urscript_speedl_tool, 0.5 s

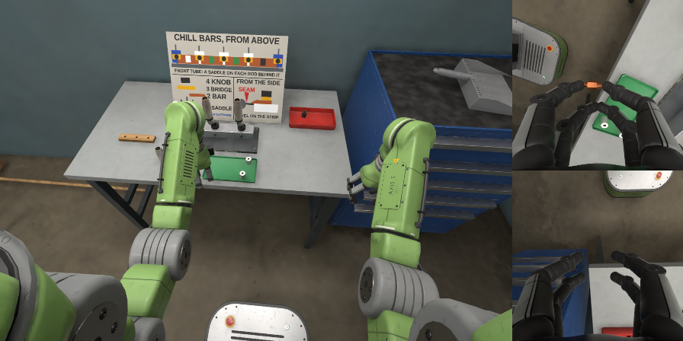R 323 622 343, 0 100 0, -100 0 8, 40, tips 18 -28 147, 18 28 147, -18 28 146, -18 -28 146. L -170 645 426, 0 100 -1, -30 1 95, 25, tips 18 14 146, 18 -27 146, -18 -4 146, -18 6 146. Base. Head 5 55. Camera 1505, 0 82 57, 100 0 0

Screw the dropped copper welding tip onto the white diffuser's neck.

speedl(in_tool([0.000, 0.002, -0.001, 0.00, 0.00, 0.00]), a=5) # right
rq_move(174) # right
set_thumb([0.000, 0.000, 0.000]) # right
set_index([0.000, 0.000, 0.000]) # right
set_middle([0.000, 0.000, 0.000]) # right
set_ring([0.000, 0.000, 0.000]) # right
speedl(in_tool([0.002, 0.001, 0.001, 0.00, 0.00, 0.00]), a=5) # left
rq_move(234) # left
set_thumb([0.000, 0.000, 0.000]) # left
set_index([0.000, 0.000, 0.000]) # left
set_middle([0.000, 0.000, 0.000]) # left
set_ring([0.000, 0.000, 0.000]) # left
set_base([0.199, 0.147, 0.028])
set_head([0.00, 0.00])
